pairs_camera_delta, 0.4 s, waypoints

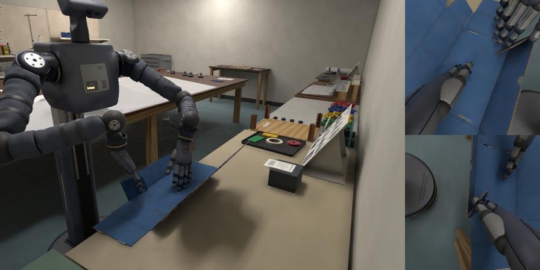R -303 165 881, -50 87 1, 71 40 58, 30, tips 56 104 75, 26 143 97, 5 153 102, -18 145 97, -40 123 85. L -136 142 1076, -53 66 53, -25 -72 64, 29, tips 55 -104 75, 27 -143 97, 5 -153 103, -18 -144 97, -40 -123 85. Base. Camera 1347, 3 -94 -34

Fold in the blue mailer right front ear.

R: position x=-13 y=+9 z=+29 rotation rx=+0.3 ry=-1.3 rz=-0.4 grip=+1 thumb thumb_x=+0 thumb_y=+0 thumb_z=+0 index index_x=+2 index_y=+1 index_z=-2 middle middle_x=+0 middle_y=+0 middle_z=+0 ring ring_x=+0 ring_y=+0 ring_z=+0 | L: position x=-2 y=+14 z=+12 rotation rx=+6.1 ry=-1.2 rz=+3.4 grip=-2 thumb thumb_x=+0 thumb_y=+0 thumb_z=+0 index index_x=+0 index_y=-1 index_z=-1 middle middle_x=-8 middle_y=+5 middle_z=+4 ring ring_x=-6 ring_y=+4 ring_z=+5 little little_x=+0 little_y=+0 little_z=+0 | base forward=+0 left=+0 turn_left=+0.0
